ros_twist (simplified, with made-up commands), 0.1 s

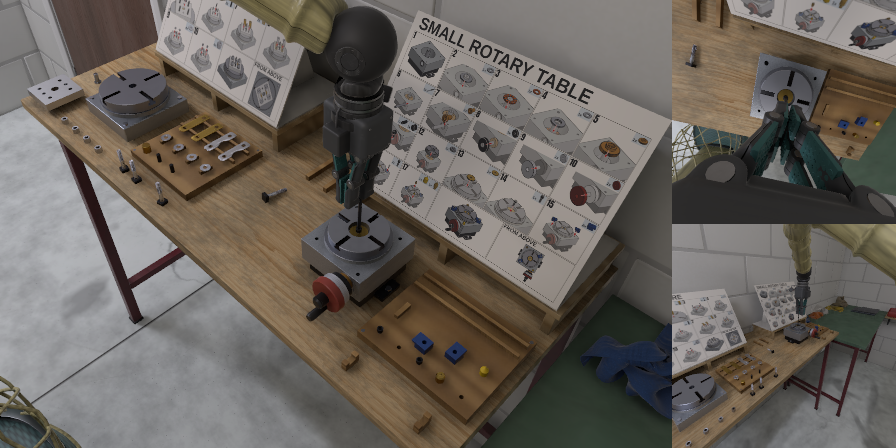R 700 -539 1050, 0 0 -100, -11 -99 0, 4. Base. Camera 181 -946 1650, 53 45 -71, 65 -76 0

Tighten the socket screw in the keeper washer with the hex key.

twist: {linear: {x: 0.001, y: -0.014, z: -0.003}, angular: {x: -0.01, y: 0.02, z: 1.31}}
gripper: {position: 0.000}
cmd_vel: {linear: {x: 0.000, y: 0.000}, angular: {z: 0.00}}
